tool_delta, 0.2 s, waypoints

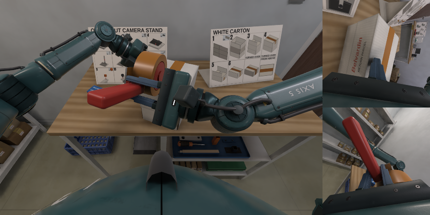R -67 192 233, -92 0 38, 24 -78 57, 26. L -31 303 483, 75 66 6, 65 -71 -27, 0. Base. Head 0 48. Camera 1357, 0 74 67, 100 0 0

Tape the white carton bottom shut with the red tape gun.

R493494501500499503474 L498497503501499500500 B500500500
